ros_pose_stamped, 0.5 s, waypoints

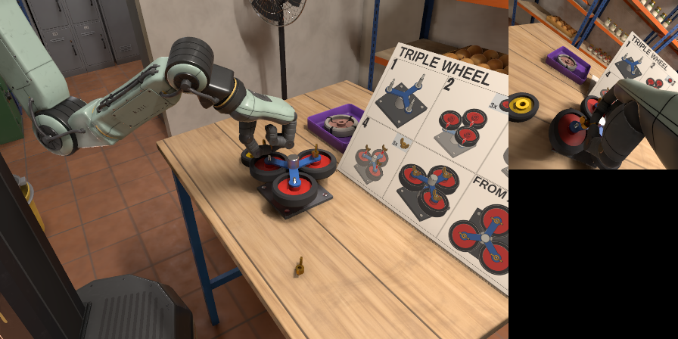R 585 -153 945, 7 1 -100, 98 20 7, 0, tips 22 44 128, 26 62 130, 8 54 76, -14 51 68. Camera 476 -818 1377, 8 82 -57, 98 -16 -9
pose: {position: {x: 0.5854, y: -0.1529, z: 0.9451}, orientation: {x: 0.631, y: 0.775, z: 0.026, w: 0.024}}
gripper: {position: 0.0000}
thumb: {thumb_x: 0.0223, thumb_y: 0.0445, thumb_z: 0.1279}
index: {index_x: 0.0256, index_y: 0.0625, index_z: 0.1303}
middle: {middle_x: 0.0081, middle_y: 0.0543, middle_z: 0.0758}
ring: {ring_x: -0.0135, ring_y: 0.0514, ring_z: 0.0677}

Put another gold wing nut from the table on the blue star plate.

pose: {position: {x: 0.5906, y: -0.1420, z: 0.9331}, orientation: {x: 0.597, y: 0.802, z: 0.030, w: 0.021}}
thumb: {thumb_x: 0.0228, thumb_y: 0.0484, thumb_z: 0.1259}
index: {index_x: 0.0262, index_y: 0.0583, index_z: 0.1273}
middle: {middle_x: 0.0081, middle_y: 0.0540, middle_z: 0.0758}
ring: {ring_x: -0.0135, ring_y: 0.0516, ring_z: 0.0677}
